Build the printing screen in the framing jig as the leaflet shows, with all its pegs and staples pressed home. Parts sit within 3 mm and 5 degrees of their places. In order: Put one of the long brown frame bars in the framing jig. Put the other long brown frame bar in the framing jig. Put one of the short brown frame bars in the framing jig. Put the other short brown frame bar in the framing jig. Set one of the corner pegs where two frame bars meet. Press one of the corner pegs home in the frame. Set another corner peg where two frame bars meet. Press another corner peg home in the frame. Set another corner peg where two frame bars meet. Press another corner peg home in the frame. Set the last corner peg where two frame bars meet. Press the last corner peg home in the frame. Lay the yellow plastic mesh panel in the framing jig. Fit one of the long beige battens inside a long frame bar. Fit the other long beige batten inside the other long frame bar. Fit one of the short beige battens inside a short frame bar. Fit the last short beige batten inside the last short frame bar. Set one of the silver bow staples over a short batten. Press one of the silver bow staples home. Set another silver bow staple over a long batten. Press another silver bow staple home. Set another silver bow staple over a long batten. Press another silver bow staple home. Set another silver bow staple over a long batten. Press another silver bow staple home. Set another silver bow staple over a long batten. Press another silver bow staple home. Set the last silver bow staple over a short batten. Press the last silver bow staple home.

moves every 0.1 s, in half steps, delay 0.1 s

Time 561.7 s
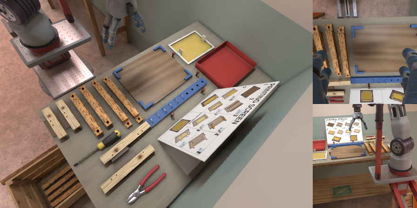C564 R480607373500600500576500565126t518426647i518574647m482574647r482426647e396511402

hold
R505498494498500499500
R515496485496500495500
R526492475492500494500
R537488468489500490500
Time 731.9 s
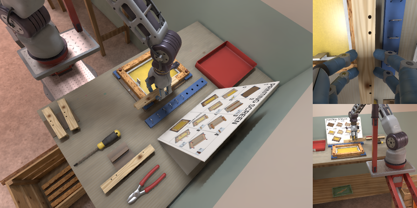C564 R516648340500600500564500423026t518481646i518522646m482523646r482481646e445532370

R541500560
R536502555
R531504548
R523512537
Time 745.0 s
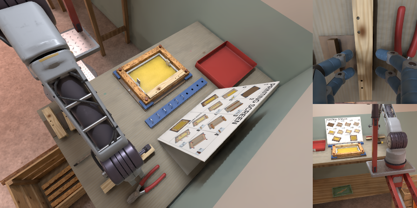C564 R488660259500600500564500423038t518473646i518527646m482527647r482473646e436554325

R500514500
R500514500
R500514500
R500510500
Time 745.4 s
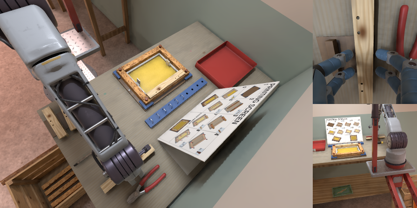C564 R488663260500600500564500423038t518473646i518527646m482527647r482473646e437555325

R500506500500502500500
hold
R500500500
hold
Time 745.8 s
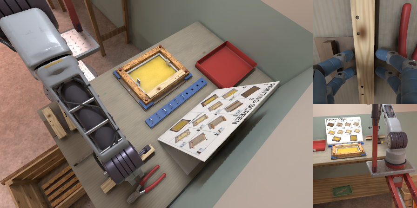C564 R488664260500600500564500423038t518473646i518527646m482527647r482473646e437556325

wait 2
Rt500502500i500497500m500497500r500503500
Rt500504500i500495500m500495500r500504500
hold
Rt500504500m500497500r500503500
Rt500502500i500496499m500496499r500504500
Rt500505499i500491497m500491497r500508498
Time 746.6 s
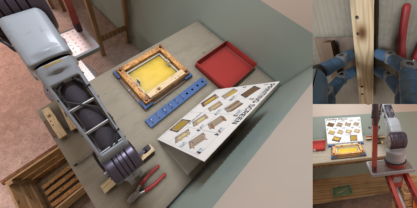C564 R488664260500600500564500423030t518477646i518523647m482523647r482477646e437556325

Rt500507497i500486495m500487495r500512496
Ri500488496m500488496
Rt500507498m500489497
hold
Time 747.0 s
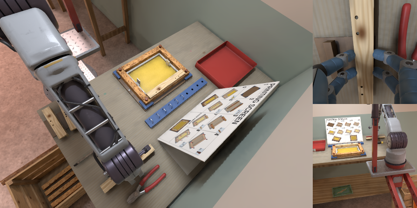C564 R488664260500600500564500423027t518477646i518521646m482521646r482478646e437556325

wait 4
Rt500512496i500483494m500482494r500518494
Rt500516494i500477491m500477491r500523491
Rr500524491
Ri500478492m500478492r500523491
Ri500479492m500479492r500522491
Rt500514495r500521492
R500498500i500480492m500480492
R500492500
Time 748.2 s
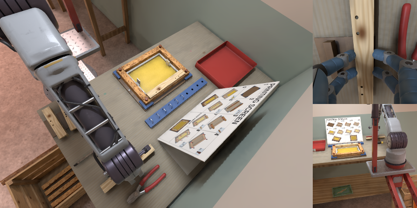C564 R488664260500600500564500423026t518478646i518520646m482521646r482478646e437556325

R500486500
R500482500
R500482500
R500482500
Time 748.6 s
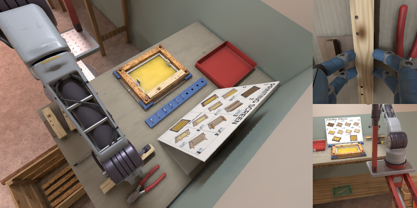C564 R488661260500600500564500423026t518478646i518520646m482521646r482478646e436554325

R500484500
R500490500
hold
hold
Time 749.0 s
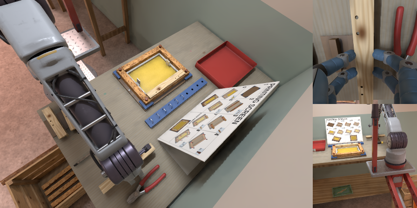C564 R488659260500600500564500423026t518478646i518520646m482521646r482478646e436553326

R499486511
R498472521
R500458534
R501458546
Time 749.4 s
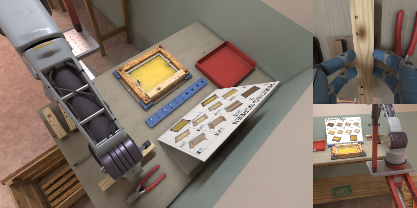C564 R488654264500600500564500423026t518478646i518520646m482521646r482478646e434548329

R504466561
R507482573
R509492582
R508496583
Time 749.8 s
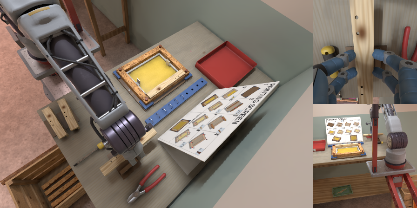C564 R489649278500600500564500423026t518478646i518520646m482521646r482478646e433539339

R510500584503500499500i500481493m500481493
R510500584
R508500583
R508498583
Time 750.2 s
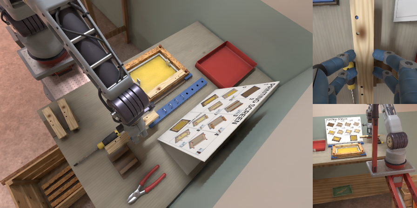C564 R491649296501600501564500423026t518478646i518520646m482521646r482478646e433533348

R509498582
R509498582
R508500583
R507500585
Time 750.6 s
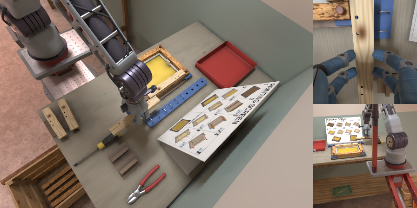C564 R493649314501600501564500423026t518478646i518520646m482521646r482478646e432528357

R508498583
R508498583
R509498582
R510498580
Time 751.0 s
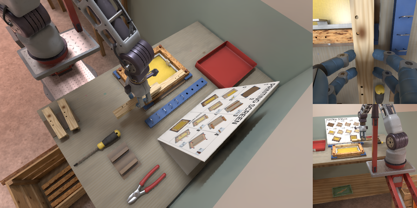C564 R494649331501600501564500423026t518478646i518520646m482521646r482478646e432524366

R507500581
R506502582
R507502585
R507504585
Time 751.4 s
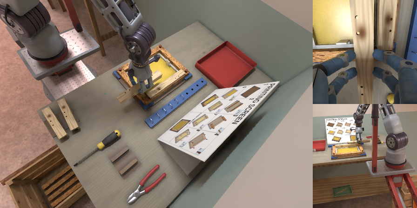C564 R496649349501600501564500423026t518478646i518520646m482521646r482479646e432522374

R505502584
R508500583
R506498582
R507496581
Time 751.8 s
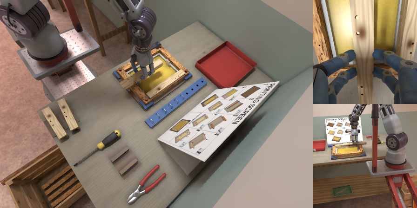C564 R497649366501600501564500423026t518478646i518520646m482521646r482479646e432520382

R508496579
R509500577
R508502570
R507502560
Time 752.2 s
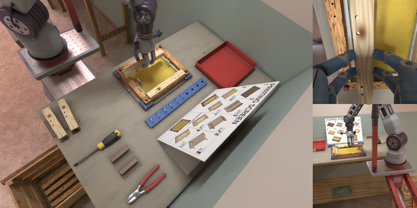C564 R499649382501600501564500423026t518478646i518520646m482521646r482479646e432520389

R506510544
R504520531
R500522518
R497518510
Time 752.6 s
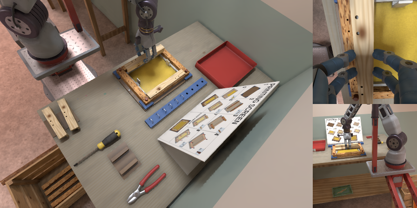C564 R500652390501600501564500423026t518478646i518520646m482521646r482479646e435521392

R498510504
Ri500482494m500482494
hold
Rr500520492
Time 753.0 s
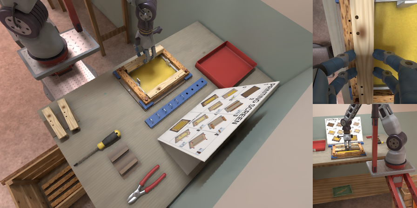C564 R500654390501600501564500423026t518478646i518521646m482521646r482479646e435521393

Rt500513495
hold
Rt500512496i500482494m500482494r500518493
R499502497
R497504496499500502500
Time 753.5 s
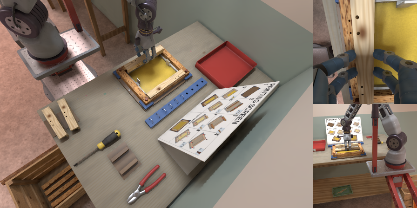C564 R500654390501600501564500423026t518479645i518521646m482521646r482479645e435521393

R497504496t500511496
R498502499i500483494m500483494r500517494
hold
hold
hold
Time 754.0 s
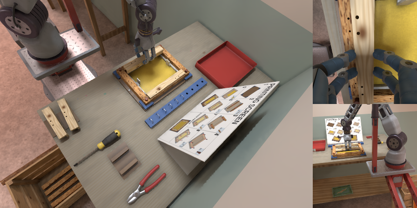C564 R499654389500600501564500423026t518479645i518521646m482521646r482479645e436522392

R500506500
R500512500
R500514500
R499512502
R496512503
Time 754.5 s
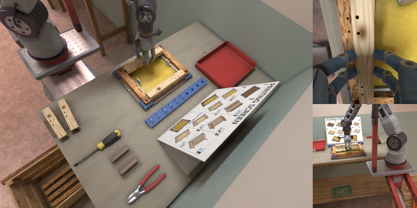C564 R499657389500600501564501423026t518479645i518521646m482521646r482479645e437523392

R495510504
R493506505
R491504509
R491500509
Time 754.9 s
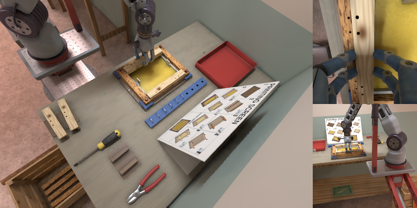C564 R498659390500600501564501423026t518479645i518521646m482521646r482479645e438523393

R491500509
R494500508
R494504508
hold
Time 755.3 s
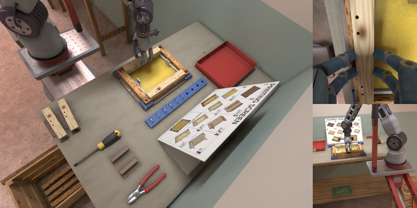C564 R496659392500600501564500423026t518479645i518521646m482521646r482479645e437522394

hold
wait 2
R501500503
hold
hold
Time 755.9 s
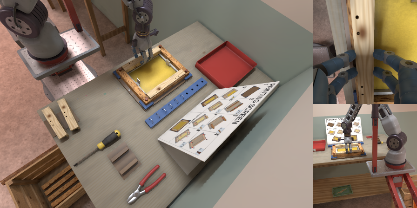C564 R496659393500600501564501423026t518479645i518521646m482521646r482479645e437522394

R502500501
hold
hold
hold
